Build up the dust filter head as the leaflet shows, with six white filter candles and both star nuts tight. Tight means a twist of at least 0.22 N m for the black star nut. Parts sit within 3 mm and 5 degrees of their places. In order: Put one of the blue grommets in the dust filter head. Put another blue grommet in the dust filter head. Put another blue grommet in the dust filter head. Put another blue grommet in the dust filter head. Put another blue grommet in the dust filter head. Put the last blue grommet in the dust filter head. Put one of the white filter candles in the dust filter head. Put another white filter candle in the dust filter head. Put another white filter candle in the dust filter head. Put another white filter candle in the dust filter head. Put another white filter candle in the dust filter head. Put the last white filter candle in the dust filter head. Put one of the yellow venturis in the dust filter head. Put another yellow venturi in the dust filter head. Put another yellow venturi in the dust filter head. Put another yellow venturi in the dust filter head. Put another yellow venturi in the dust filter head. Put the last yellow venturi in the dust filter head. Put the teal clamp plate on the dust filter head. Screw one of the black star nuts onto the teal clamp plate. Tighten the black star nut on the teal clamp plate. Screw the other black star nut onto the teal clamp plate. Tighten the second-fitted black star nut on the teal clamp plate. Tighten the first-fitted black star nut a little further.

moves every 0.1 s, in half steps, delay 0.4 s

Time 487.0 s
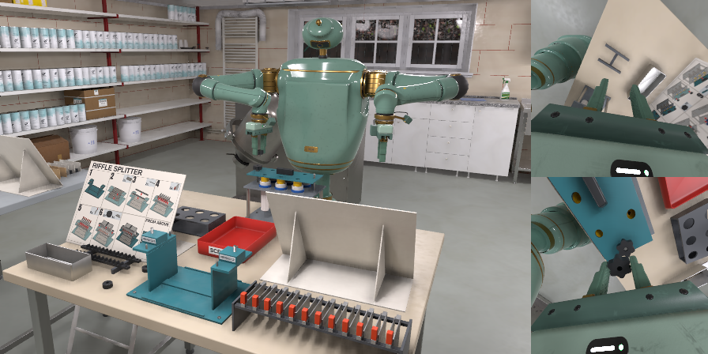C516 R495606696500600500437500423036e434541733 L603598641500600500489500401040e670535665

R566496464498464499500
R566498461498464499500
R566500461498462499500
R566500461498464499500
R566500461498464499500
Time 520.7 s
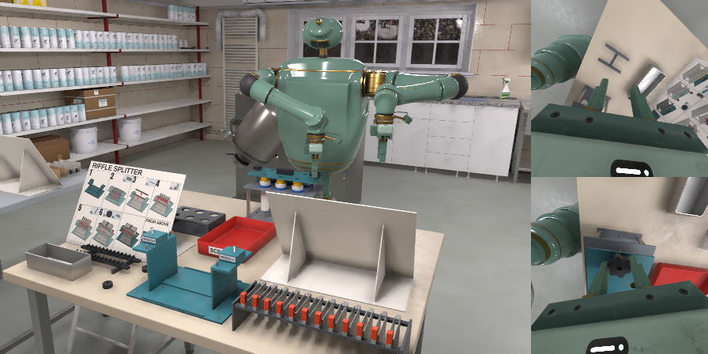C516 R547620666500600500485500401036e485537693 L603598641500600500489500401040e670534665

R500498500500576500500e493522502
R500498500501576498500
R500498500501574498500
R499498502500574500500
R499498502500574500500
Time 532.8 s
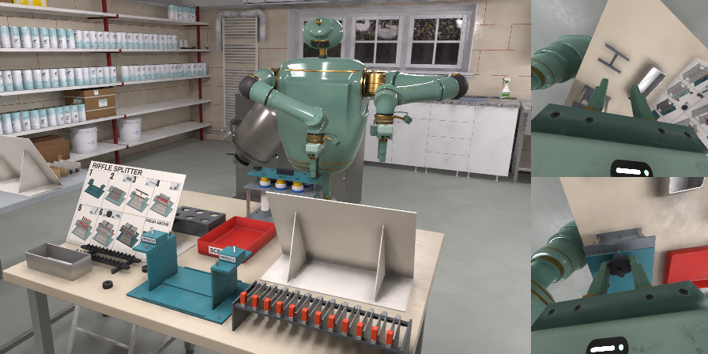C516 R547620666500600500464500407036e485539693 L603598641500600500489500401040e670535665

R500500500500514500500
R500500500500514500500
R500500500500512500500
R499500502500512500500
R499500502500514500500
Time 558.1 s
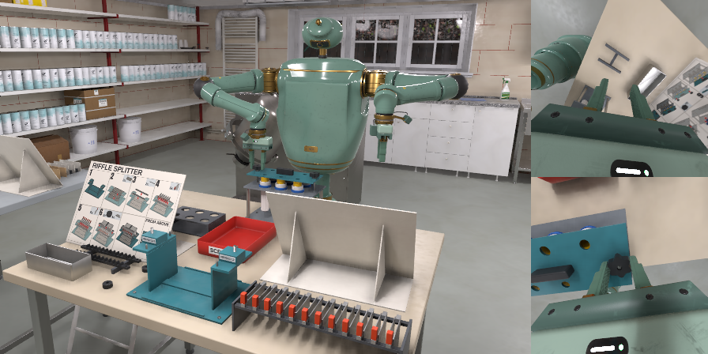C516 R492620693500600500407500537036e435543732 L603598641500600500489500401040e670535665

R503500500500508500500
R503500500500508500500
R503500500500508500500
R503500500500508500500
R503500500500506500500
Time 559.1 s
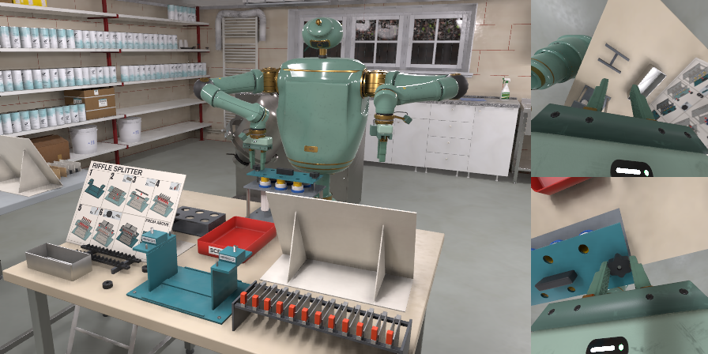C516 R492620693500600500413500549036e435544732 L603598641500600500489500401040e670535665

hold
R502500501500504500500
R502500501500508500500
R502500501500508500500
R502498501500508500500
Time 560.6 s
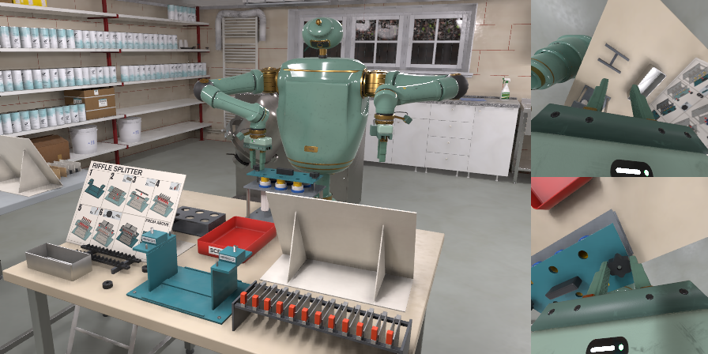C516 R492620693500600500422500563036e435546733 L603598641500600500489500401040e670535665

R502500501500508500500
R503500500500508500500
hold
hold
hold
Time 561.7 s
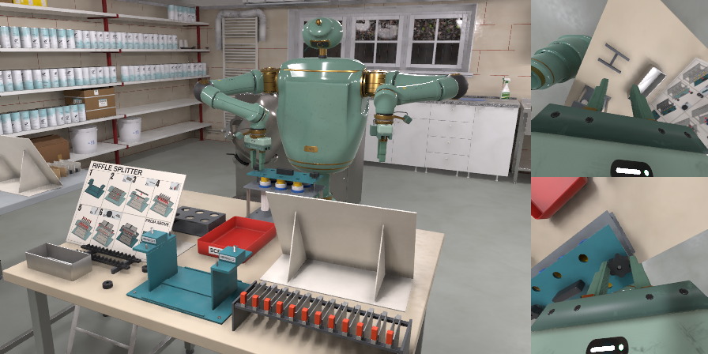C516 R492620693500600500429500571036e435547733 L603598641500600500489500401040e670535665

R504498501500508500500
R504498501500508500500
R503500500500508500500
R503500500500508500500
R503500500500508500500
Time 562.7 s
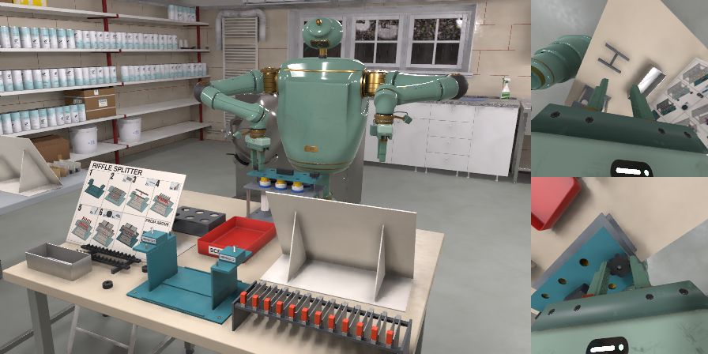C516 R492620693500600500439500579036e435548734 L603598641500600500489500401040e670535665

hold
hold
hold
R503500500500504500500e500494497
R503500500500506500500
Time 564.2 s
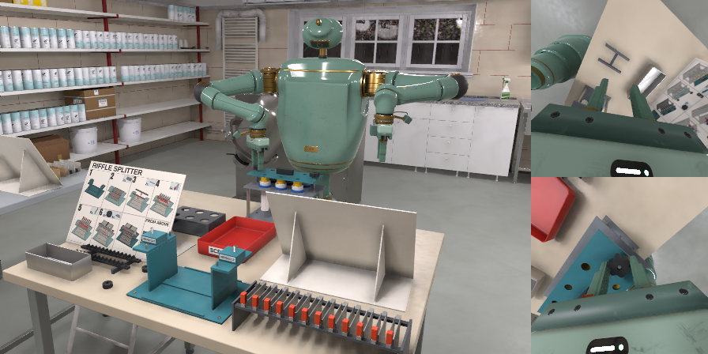C516 R492620693500600500451500587036e435548734 L603598641500600500489500401040e670535665

hold
R503498500500504500500
R502498501500506500500
R502500501500506500500
R502500501500508500500
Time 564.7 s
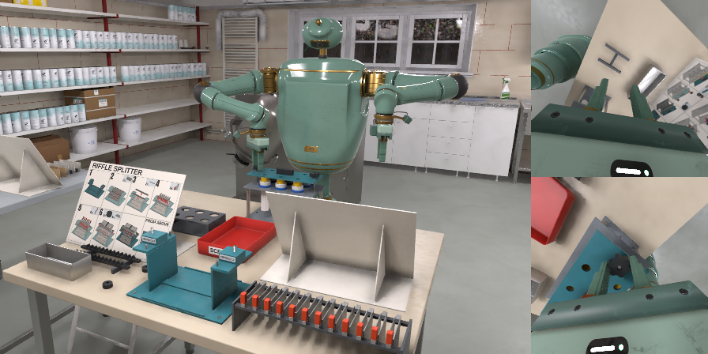C516 R492620693500600500454500589036e435548734 L603598641500600500489500401040e670535665

R502500501500508500500
R503500500500506500500
R503500500500506500500
R503500500500508500500
R502500501500508500500
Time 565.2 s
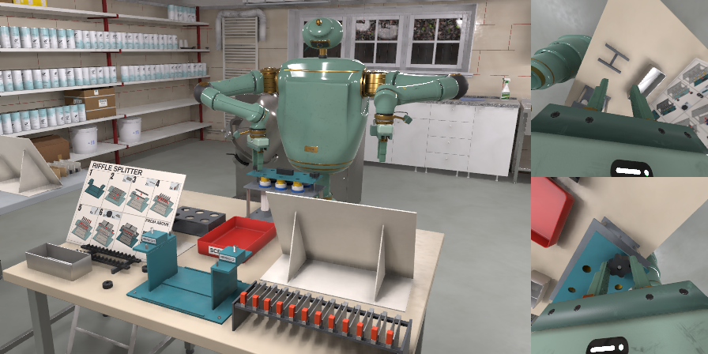C516 R492620693500600500458500591036e435549734 L603598641500600500489500401040e670535665

R502500501500506500500
hold
hold
R502500501500504500500
R502500501500506500500
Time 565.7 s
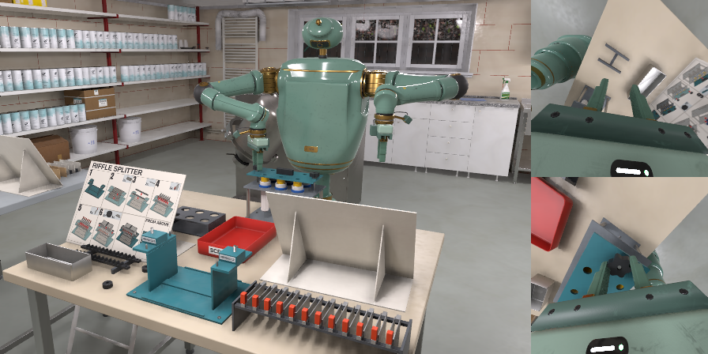C516 R492620693500600500463500593036e435549734 L603598640500600500489500401040e670535665

R502500501500508500500
R502500501500508500500
R502500501500506500500
R502500501500506500500
R502500501500508500500
R502500501500508500500
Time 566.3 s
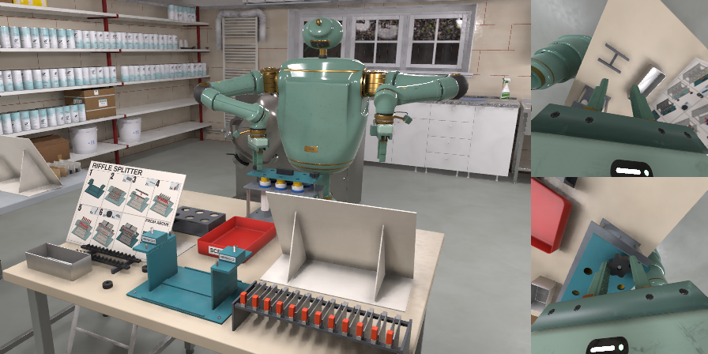C516 R492620693500600499466500594036e435549734 L603598640500600500489500401040e670535665

R502500501500508500500
R502500501500506500500
R502500501500504500500
hold
hold
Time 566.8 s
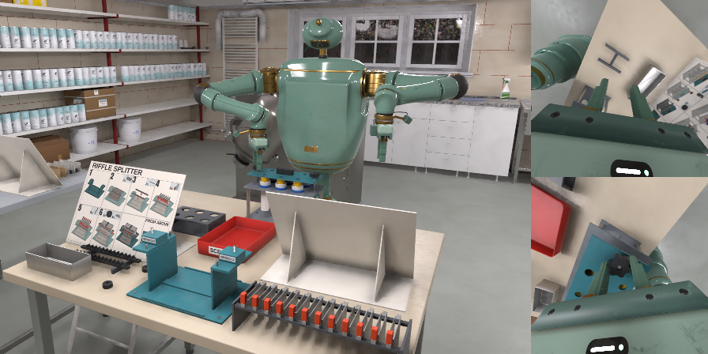C516 R492620693500600500471500596036e435550734 L603598641500600500489500401040e670535665

R502500501500504500500
R502500501500506500500
R502500501500508500500
R502500501500508500500
R502500501500506500500
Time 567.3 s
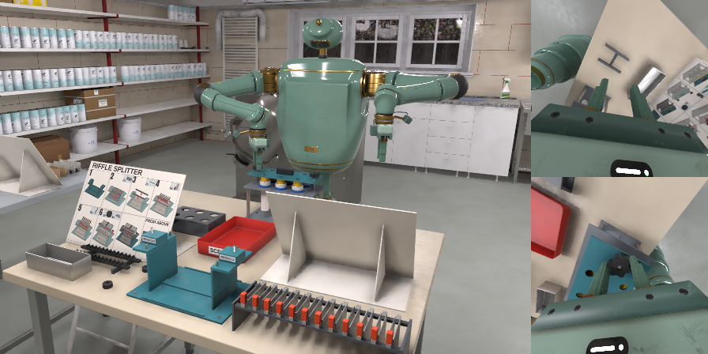C516 R492620693500600500473500596036e435550735 L603598641500600500489500401040e670535665

R502500501500506500500
R502500501500508500500
R502500501500508500500
R502500501500508500500
hold
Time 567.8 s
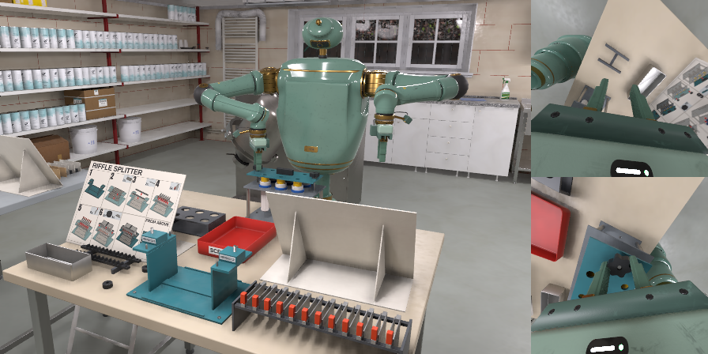C516 R492620693500600500478500598036e435550735 L603598641500600500489500401040e670535665

R502500501500504500500
hold
hold
R502498501500504500500
R502498501500508500500
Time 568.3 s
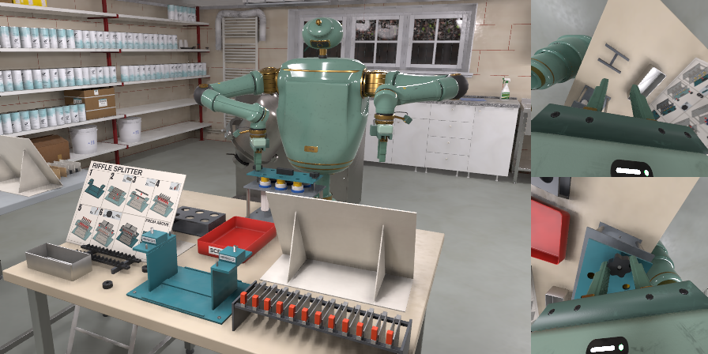C516 R492620693500600500483500598036e435551735 L603598641500600500489500401040e670535665

R502498501500508500500
R502498501500508500500
R502498501500508500500
R502498501500508500500
R502500501500508500500
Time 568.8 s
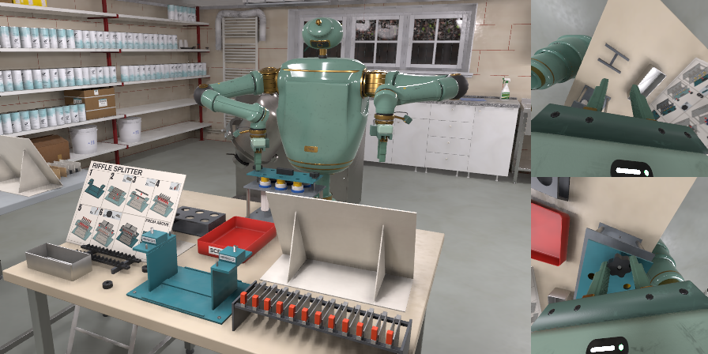C516 R492620693500600500486500599036e435551735 L603598640500600500489500401040e670535665

R502500501500508500500
R502500501500508500500
R502500501500508500500
R502500501500508500500
R502498501500510500500
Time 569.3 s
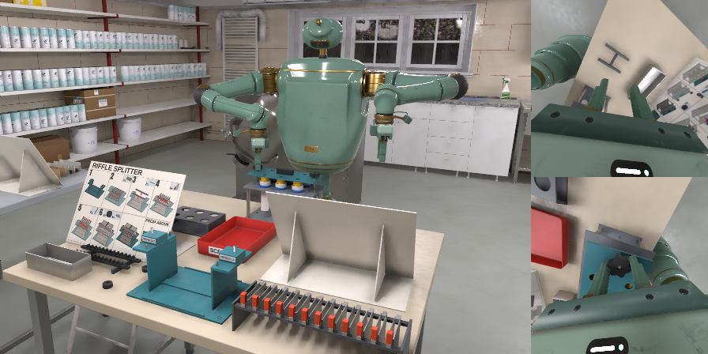C516 R492620693500600499492500600036e435552735 L603598641500600500489500401040e670535665

R502498501500510500500
R502500501500508500500
R502498501501508498500
R502498501501508498500
R502498501500508500500
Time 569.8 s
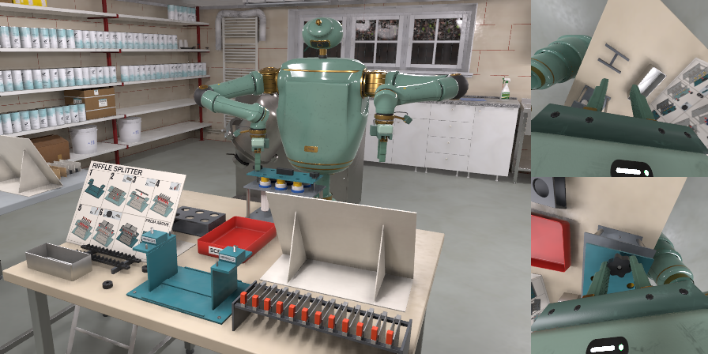C516 R492620693500600500498500600036e435552735 L603598640500600500489500401040e670535665

R500498500500508500500
R500498500500508500500
R502498501500508500500
hold
R502498501500504500500
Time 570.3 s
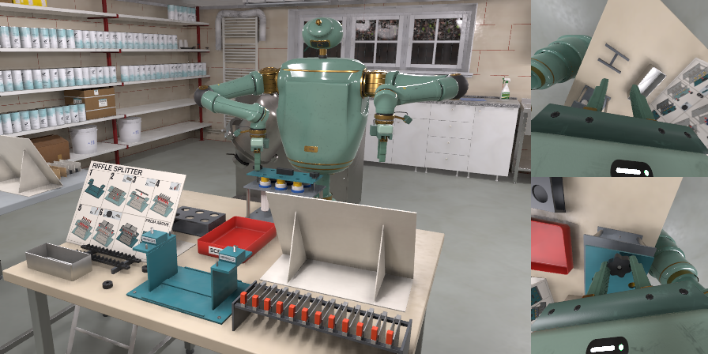C516 R492620693500600500503500600036e435553736 L603598640500600500489500401040e670535665

hold
hold
R502498501500504500500
R502498501500508500500
R502498501500508500500
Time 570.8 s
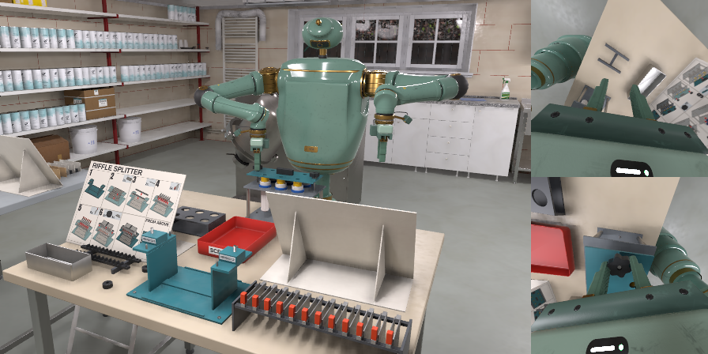C516 R492620693500600500508500600036e435553736 L603598640500600500489500401040e670535665

R502498501500508500500
R502500501500510500500
R502500501500510500500
R502500501500508500500
R502500501500508500500
R502500501500508500500
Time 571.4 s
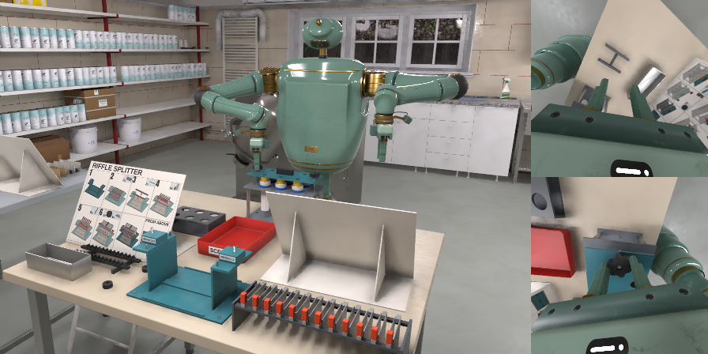C516 R492620693500600500512500599036e435553736 L603598640500600500489500401040e670535665

R503500500500508500500
R503500500500510500500
R503500500501510498500
R503500500501508498500
R503500500500508500500
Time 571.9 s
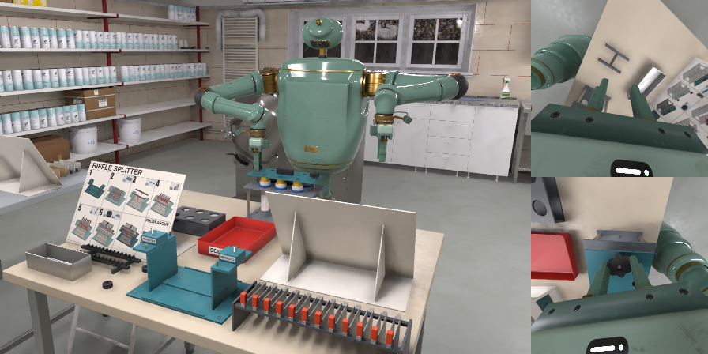C516 R492620693500600500518500598036e435554736 L603598641500600500489500401040e670535665

R502500501500508500500
R502500501501508498500
R502500501501510498500
R502500501500510500500
hold
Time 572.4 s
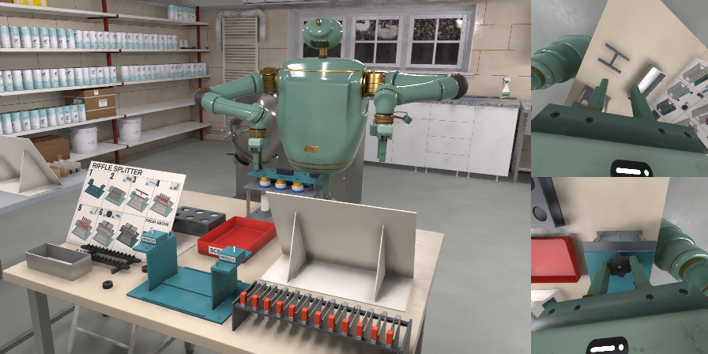C516 R492620693500600500524500597036e435555736 L603598641500600500489500401040e670535665

hold
hold
R503500500501504498500
R503500500500508500500
R503500500500510500500
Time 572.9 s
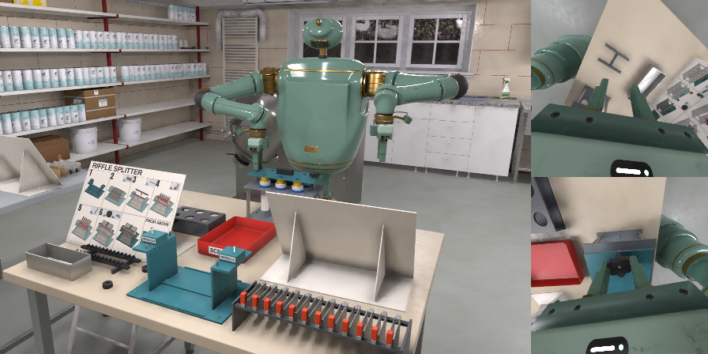C516 R492620693500600500530500595036e435555736 L603598641500600500489500401040e670535665

R502500501501508498500
R502500501501508498500
R503500500500510500500
R503500500500510500500
R503500500501508498500
R503500500501508498500
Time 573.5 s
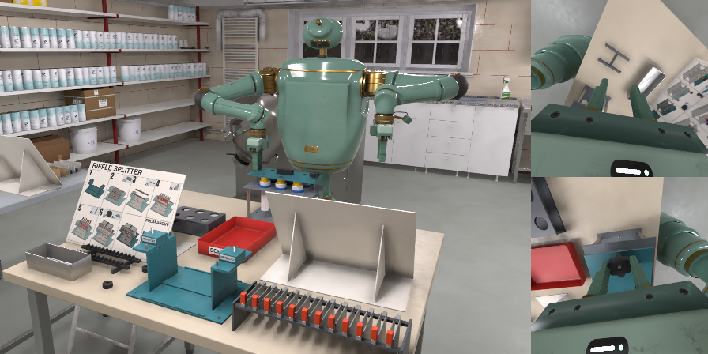C516 R492620693500600500534500594036e435555736 L603598641500600500489500401040e670535665

R503500500500508500500
R503500500500510500500
R503500500501510498500
R501500498500508497500
R501500498500508497500
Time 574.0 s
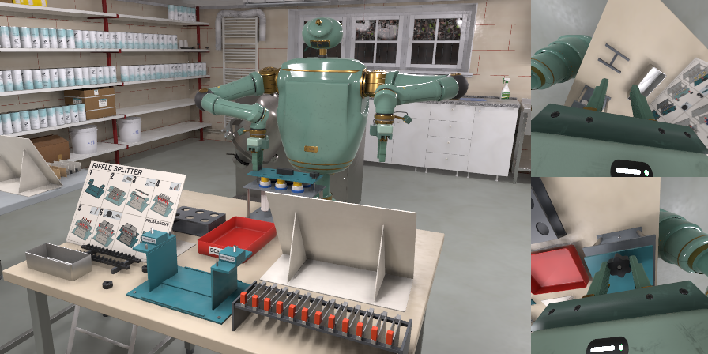C516 R492620693499600500540500592036e435556736 L603598641500600500489500401040e670535665

R501500498500510500500
R501500498500510500500
R501500498500510500500
R500498500500508500500
R500498500500506500500
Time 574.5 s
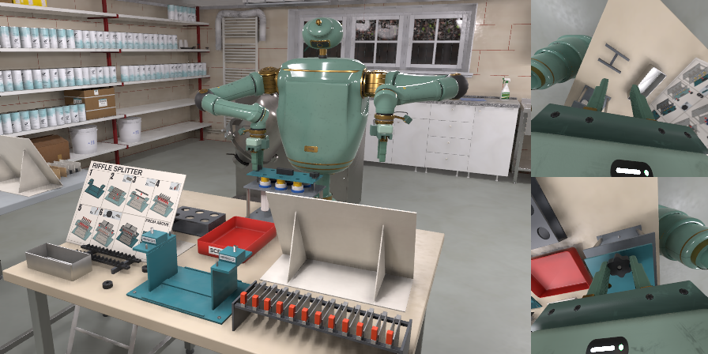C516 R492620693500600500546500589036e435557737 L603598641500600500489500401040e670535665

hold
hold
R500498500500502500522
hold
hold
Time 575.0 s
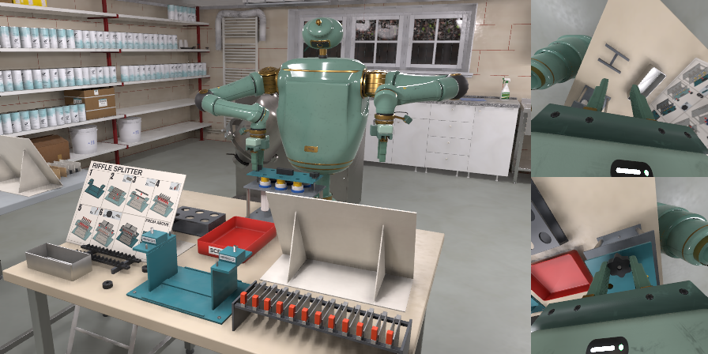C516 R492620693500600500550500587036e435557737 L603598641500600500489500401040e670535665

R500500500
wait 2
R502494501
R502486501e497486497
R500478500
R500470500
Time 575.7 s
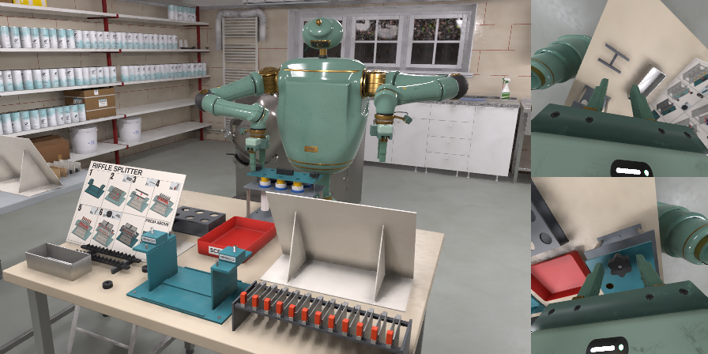C516 R492620693500600500551500586058e435557737 L603598641500600500489500401040e670535665

R499460502
R496454505
R492452506
R484456510500498500500
R473464514500484500500
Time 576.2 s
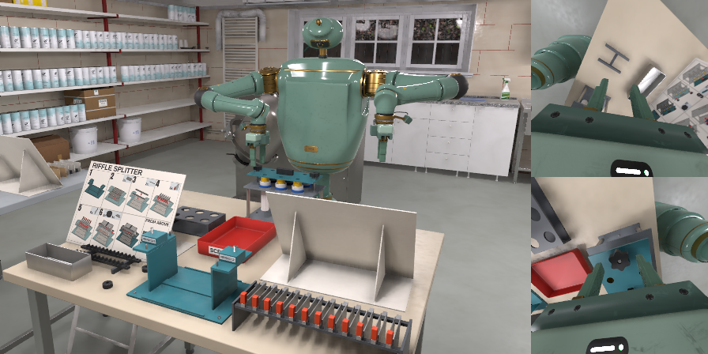C516 R492616693500600500551500586058e435554736 L603598641500600500489500401040e670535665

R466472519501470498500
R461480522501464498500
R457488524500464500500
R456492526500464500500
R456492526500464500500
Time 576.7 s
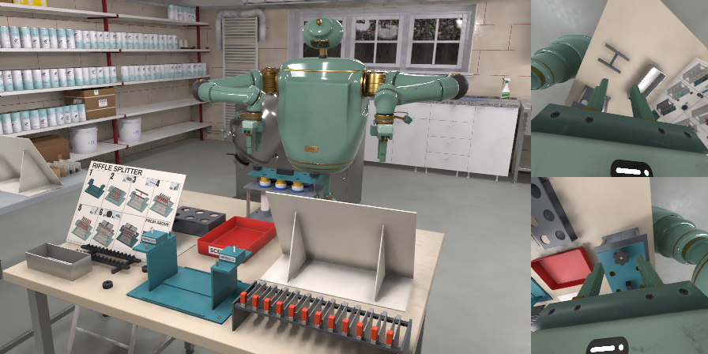C516 R487603695500600499543500590058e432547740 L603598640500600500489500401040e670535665

R456492526502464501500
R457492524500464503500
R458492522499464502500
R458490522500464500500
R458490522500464500500
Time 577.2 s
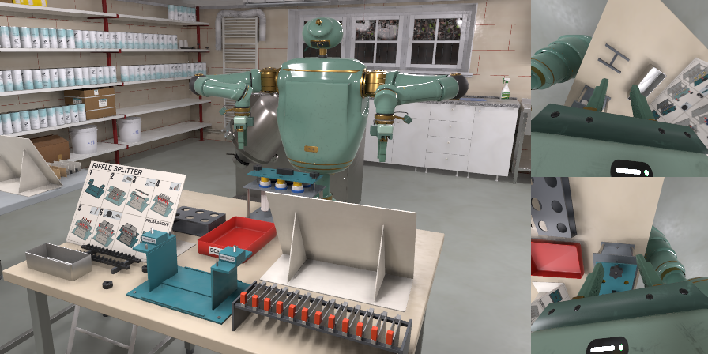C516 R475600702501600500510500600058e427541755 L603598641500600500489500401040e670535665

R455492523500464500500
R455494523502464501500
R458496522502464501500
R462494521500466500500
R465492520500468500500
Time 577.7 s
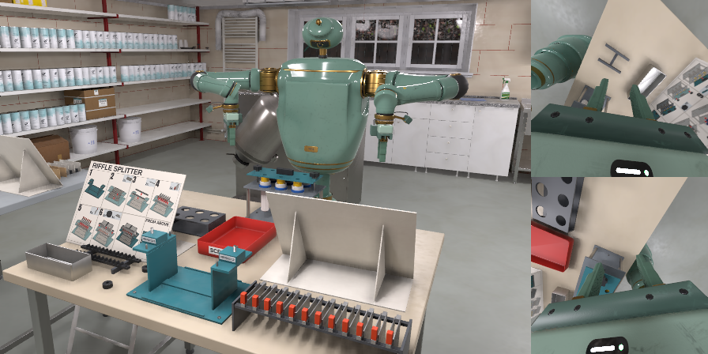C516 R463598708501600499475501597058e426538769 L603598641500600500489500401040e670535665

R470494517499474502500
R476496514499480502500
R481496510502486501500
R488496508502490501500
R495498503
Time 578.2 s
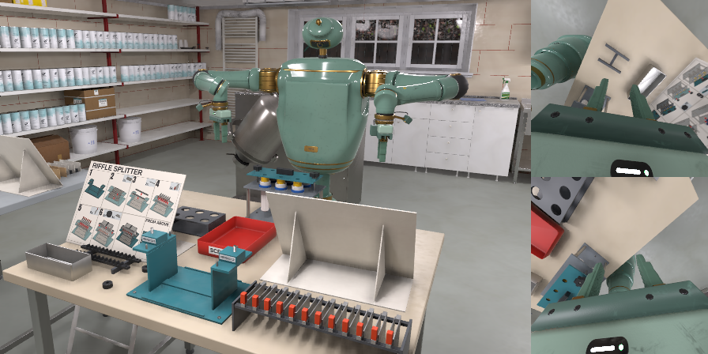C516 R452596714501600500445501584058e427537781 L603598641500600500489500401040e670535665

hold
hold
hold
hold
hold
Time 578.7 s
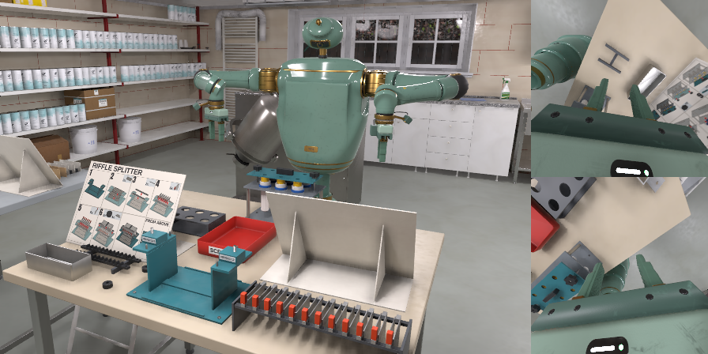C516 R449595716500600500437500578058e427537785 L603598641500600500489500401040e670535665

hold
hold
hold
hold
hold
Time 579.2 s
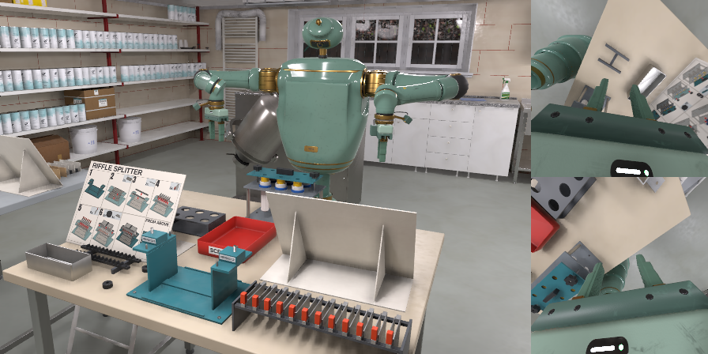C516 R449595716500600500437500578058e427537785 L603598641500600500489500401040e670535665

hold
hold
hold
hold
hold
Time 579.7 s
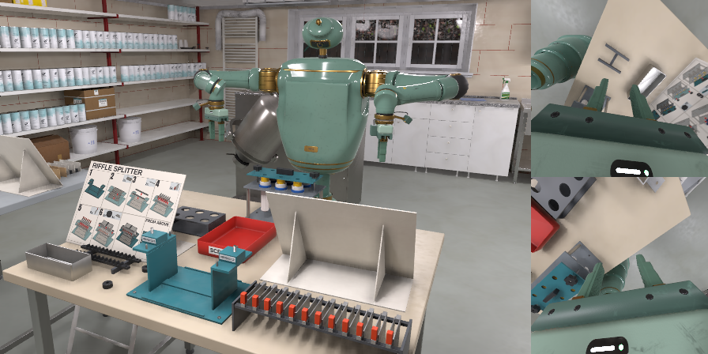C516 R449595716500600500437500578058e427537785 L603598641500600500489500401040e670535665

done
